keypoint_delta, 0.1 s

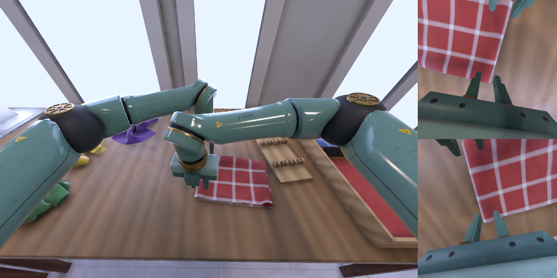R -26 382 223, 8 100 6, 99 -7 -15, 28. L -9 384 353, 5 99 -14, -99 7 14, 28. Base. Head 0 42. Camera 431, 0 67 74, 100 0 0

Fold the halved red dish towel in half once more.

R499515499500500501500500501 L497515500501499501501500502 E501500
